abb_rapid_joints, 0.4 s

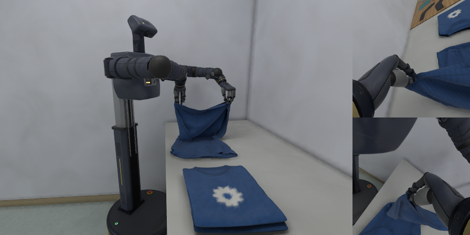R joints 89 16 -95 122 101 -46 -22, 254 99 263, -4 7 -100, -52 85 9, 0, tips 15 40 124, 22 48 125, 7 48 126, -13 47 122, -27 49 109. L joints 80 72 -84 113 76 -46 14, 535 272 263, 8 -5 -100, -86 51 -9, 0, tips 15 -38 126, 21 -53 126, 7 -53 128, -13 -47 122, -28 -49 110. Torso joints 800. Base. Camera 805 -940 447, -46 86 -23, 88 47 -2
T_ROB_R: MoveAbsJ [89.0,16.4,-95.4,121.6,100.9,-45.9,-22.3], vmax, fine, tool0;
T_ROB_R: g_MoveTo 0.0;
T_ROB_R: Set_thumb [15.5,40.0,124.4];
T_ROB_R: Set_index [22.0,48.5,125.1];
T_ROB_R: Set_middle [7.1,48.3,125.8];
T_ROB_R: Set_ring [-12.7,47.1,121.7];
T_ROB_R: Set_little [-27.5,49.1,109.5];
T_ROB_L: MoveAbsJ [79.6,72.1,-83.8,112.8,76.2,-46.4,14.0], vmax, fine, tool0;
T_ROB_L: g_MoveTo 0.0;
T_ROB_L: Set_thumb [15.3,-38.3,125.7];
T_ROB_L: Set_index [21.4,-52.8,126.1];
T_ROB_L: Set_middle [6.9,-52.7,128.0];
T_ROB_L: Set_ring [-12.7,-47.2,121.7];
T_ROB_L: Set_little [-28.0,-48.8,109.6];
Set_torso [800.3];
Set_base [0.0,0.0,0.0];

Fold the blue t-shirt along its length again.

T_ROB_R: MoveAbsJ [88.9,16.9,-95.4,121.7,100.9,-45.9,-22.4], vmax, fine, tool0;
T_ROB_R: Set_thumb [20.2,76.7,104.1];
T_ROB_R: Set_index [18.1,27.2,114.0];
T_ROB_R: Set_middle [4.7,37.0,119.4];
T_ROB_R: Set_ring [-12.7,47.7,121.8];
T_ROB_R: Set_little [-27.2,49.4,109.4];
T_ROB_L: MoveAbsJ [79.6,71.3,-83.7,112.4,76.4,-46.5,13.8], vmax, fine, tool0;
T_ROB_L: Set_thumb [20.0,-80.7,102.9];
T_ROB_L: Set_index [18.9,-30.6,115.1];
T_ROB_L: Set_middle [4.8,-36.7,119.3];
T_ROB_L: Set_ring [-12.5,-46.8,121.1];
T_ROB_L: Set_little [-27.9,-48.8,109.6];
Set_base [0.0,0.0,0.7];
